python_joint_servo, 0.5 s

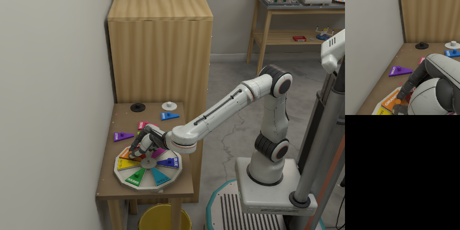R joints -35 6 103 -83 83 132, 652 156 41, 68 4 -74, 9 -100 3, 1, tips 21 49 176, 23 80 179, 9 63 93, -14 60 83, -30 58 75. Torso joints 200. Camera 457 1069 881, 3 -81 -58, -100 -4 0
arm.servo_j([-0.614, 0.112, 1.798, -1.444, 1.451, 2.303])
arm.gripper.move(0.001)
arm.move_thumb(0.021, 0.049, 0.176)
arm.move_index(0.023, 0.080, 0.179)
arm.move_middle(0.009, 0.063, 0.093)
arm.move_ring(-0.014, 0.060, 0.083)
arm.move_little(-0.030, 0.058, 0.075)
torso.move(0.200)

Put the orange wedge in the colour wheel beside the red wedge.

arm.servo_j([-0.590, 0.124, 1.753, -1.370, 1.455, 2.218])
arm.gripper.move(0.008)
arm.move_thumb(0.021, 0.043, 0.177)
arm.move_index(0.022, 0.086, 0.179)
arm.move_middle(0.009, 0.062, 0.094)
arm.move_ring(-0.014, 0.059, 0.084)
